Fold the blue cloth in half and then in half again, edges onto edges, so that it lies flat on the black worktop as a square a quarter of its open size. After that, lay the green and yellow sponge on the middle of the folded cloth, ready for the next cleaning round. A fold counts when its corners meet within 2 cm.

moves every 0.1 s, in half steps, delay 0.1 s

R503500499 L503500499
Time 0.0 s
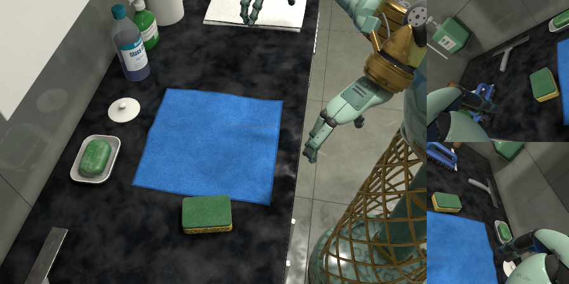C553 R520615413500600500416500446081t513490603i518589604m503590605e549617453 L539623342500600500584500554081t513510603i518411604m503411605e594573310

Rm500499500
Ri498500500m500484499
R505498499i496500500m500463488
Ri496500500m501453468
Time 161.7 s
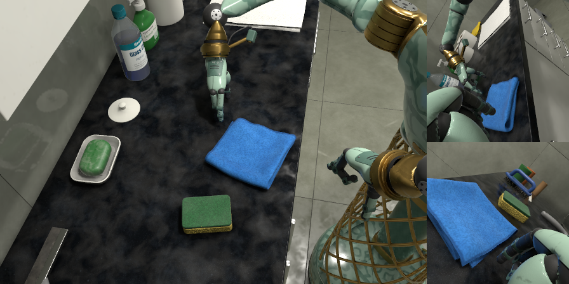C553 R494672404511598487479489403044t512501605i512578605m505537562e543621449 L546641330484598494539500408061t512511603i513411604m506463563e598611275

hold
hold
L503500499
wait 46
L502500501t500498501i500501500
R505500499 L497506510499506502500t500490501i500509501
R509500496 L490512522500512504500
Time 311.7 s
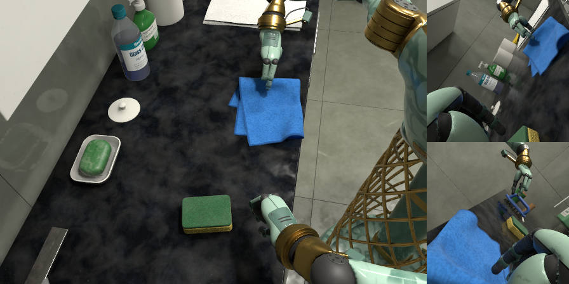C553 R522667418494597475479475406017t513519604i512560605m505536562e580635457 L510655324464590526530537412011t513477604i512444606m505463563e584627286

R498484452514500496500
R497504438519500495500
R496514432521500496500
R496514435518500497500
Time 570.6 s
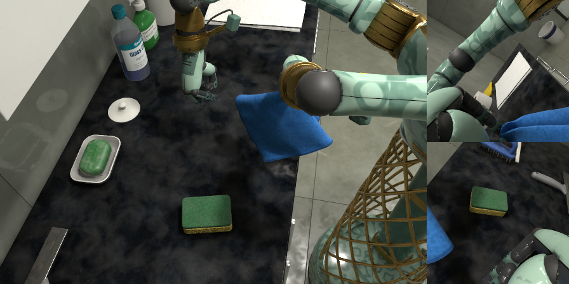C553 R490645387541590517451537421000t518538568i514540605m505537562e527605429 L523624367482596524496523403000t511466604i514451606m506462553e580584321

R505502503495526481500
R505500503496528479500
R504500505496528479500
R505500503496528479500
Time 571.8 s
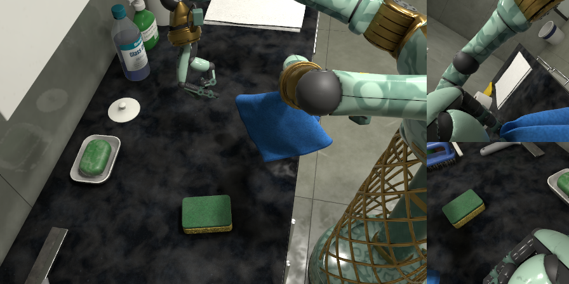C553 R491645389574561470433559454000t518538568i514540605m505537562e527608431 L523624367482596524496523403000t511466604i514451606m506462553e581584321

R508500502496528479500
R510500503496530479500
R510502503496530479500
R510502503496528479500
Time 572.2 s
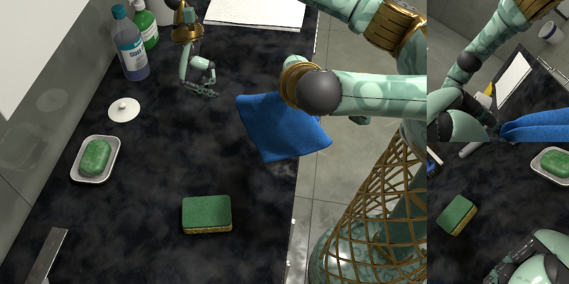C553 R491645389573548452434568467000t518538568i514540605m505537562e528610434 L523624367482596524496523403000t511466604i514451606m506462553e581584321

R510502503496526479500
R513502501494522475500
R518504497494516471500
R523506493493508468500
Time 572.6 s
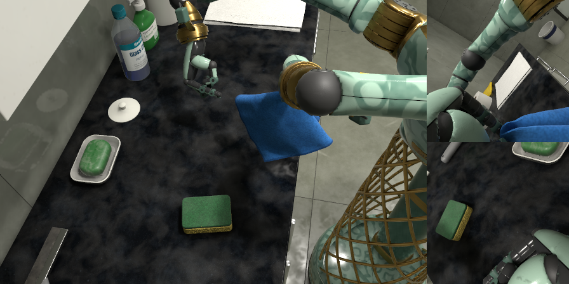C553 R493645389571532437442578475000t518538568i514540605m505537562e530612437 L523624367482596524496523403000t511466604i514451606m506462553e580584321

R525506489493500468500
R525506489493498468500
R523506488493498473500
R521504492493498480500
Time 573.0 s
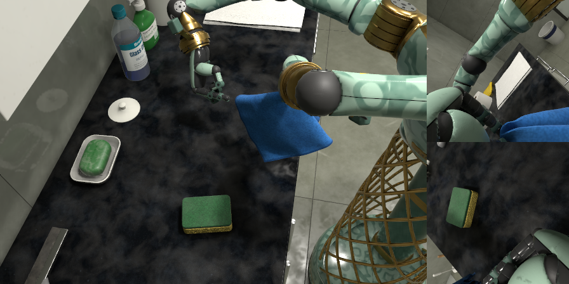C553 R497646387575511435462588472000t518538568i514540605m505537562e528614434 L523624367482596524496523403000t511466604i514451606m506462553e580584321

R516502496496498486500
R511500497500498493500
hold
R507500500
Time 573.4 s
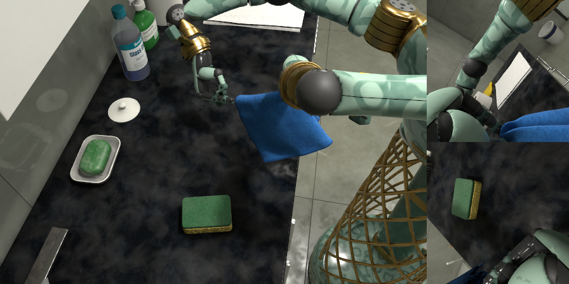C553 R498646386577503436471590469000t518538568i514540605m505537562e527615433 L523624367482596524496523403000t511466604i514451606m506462553e581584321

hold
hold
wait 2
R508498498
hold
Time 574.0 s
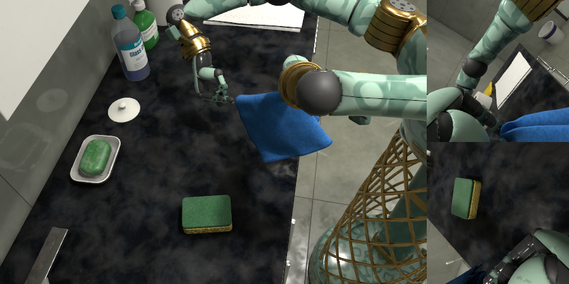C553 R499646386577503436471591469000t518538568i514540605m505537562e527615433 L523624367482596524496523403000t511466604i514451606m506462553e581584321

R507498500
hold
hold
R511498490
R515498483
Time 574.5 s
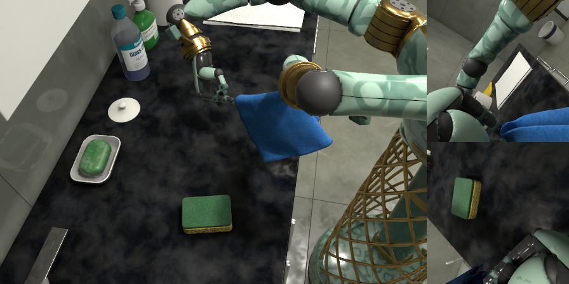C553 R499646386577503436471590469000t518538568i514540605m505537562e527615433 L523624367482596524496523403000t511466604i514451606m506462553e581584321

R516498484
R519498488
R517496491
R516496493
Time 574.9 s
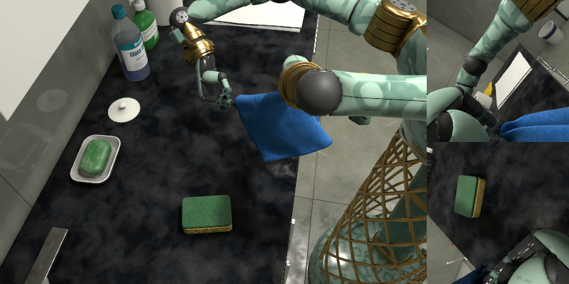C553 R501646383577503436471591469000t518538568i514540605m505537562e528614434 L523624367482596524496523403000t511466604i514451606m506462553e581584321

R517496494
R517496494
R516496493
R516496493
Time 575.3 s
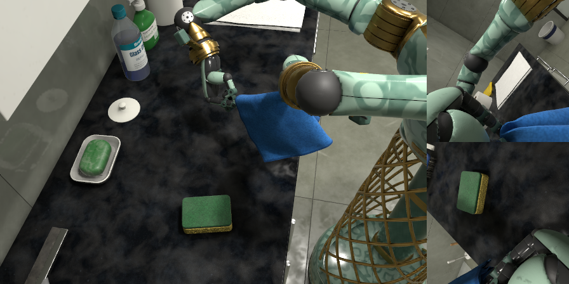C553 R503646382577503436470591469000t518538568i514540605m505537562e530614437 L523624367482596524496523403000t511466604i514451606m506462553e580584321

R517496494
R516496496
R512498495
R508498498
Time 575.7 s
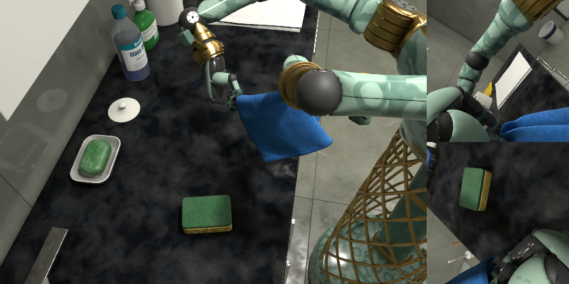C553 R506645381577503436470591469000t518538568i514540605m505537562e531615438 L523624367482596524496523403000t511466604i514451606m506462553e580584321

hold
hold
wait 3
R503500499
hold
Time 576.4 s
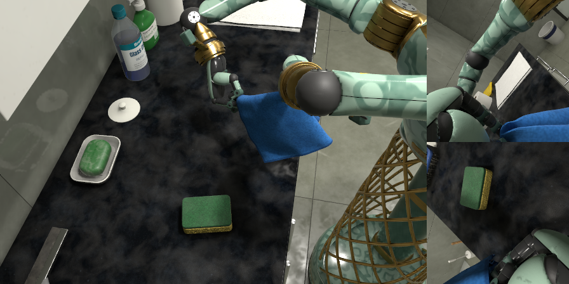C553 R506645381577503436471591469000t518538568i514540605m505537562e531615439 L523624367482596524496523403000t511466604i514451606m506462553e580584321

hold
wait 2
R506494501
R508488507500502500500
R508488507
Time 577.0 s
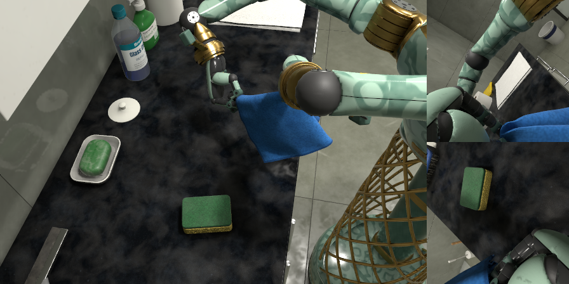C553 R506645381577503436471590469000t518538568i514540605m505537562e531615439 L523624367482596524496523403000t511466604i514451606m506462553e580584321

R506488506500502500500
R504488505501502503500
R502488504
R502486504501500503500
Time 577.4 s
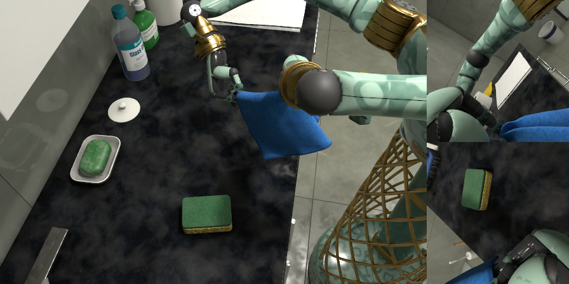C553 R506642382576504435469590470000t518538568i514540605m505537562e533615440 L523624367482596524496523403000t511466604i514451606m506462553e580584321

R501486503
R501488503502500504500
R502488501
hold
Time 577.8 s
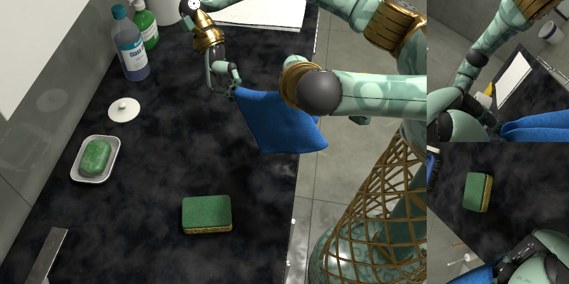C553 R505640383576506435468590471000t518538568i514540605m505537562e533614440 L523624367482596524496523403000t511466604i514451606m506462553e580584321

R504496500
hold
hold
R505500499
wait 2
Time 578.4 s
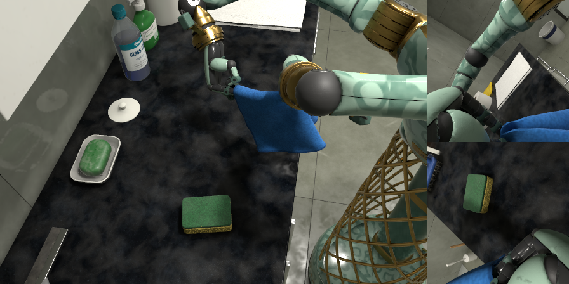C553 R505639383575507435467590471000t518538568i514540605m505537562e533613440 L523624367482596524496523403000t511466604i514451606m506462553e580584321

R501488498504500505500 L509502501501500503500
R497478498506500510500 L510502506501500505500
R497474501505500515500e494496494 L514504513501502510500
R496476507507500516500 L514506520501504514500
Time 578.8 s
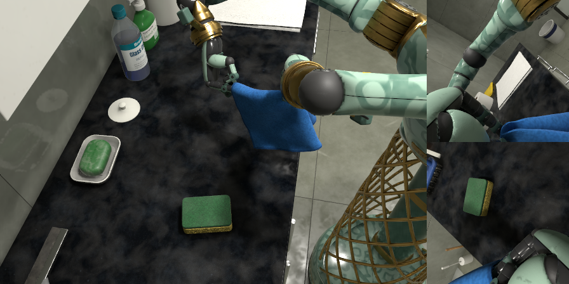C553 R504636383575512435463589473000t518538568i514540605m505537562e533612440 L524624368480595524495524403000t511466604i514451606m506462553e581583320

R498482511508500514500 L514508524502506517500
R501488510508500514500 L514510524502506517500
R502490508506500513500 L513510521502504517500
R503490506505498512500 L513510521503502518500
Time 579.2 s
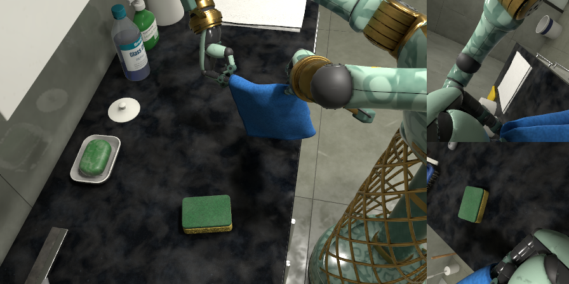C553 R502633386573524436453586479000t518538568i514540605m505537562e533612440 L525626374469592526488523403000t511466604i514451606m506462553e583581320

R503490506506498510500 L513512521504504516500
R504492505507498511500 L513512521504504516500
R506492506506498513500 L513512521504504516500
R508492507506500513500 L513512521503504515500
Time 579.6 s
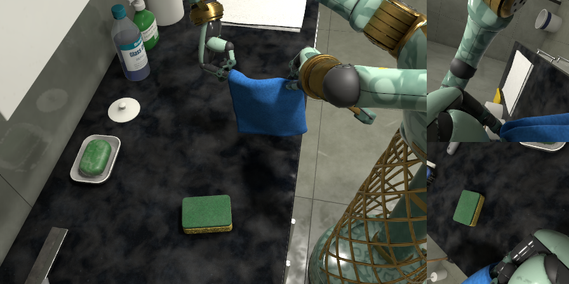C553 R502631387572533438446582482000t518538568i514540605m505537562e534611441 L527628379458586529483524404000t511466604i514451606m506462553e584580318

R508492507505500512500 L511512520503504515500
R508492507504500509500 L510510518502504513500
R507494504504500505500 L508504510502502508500
hold
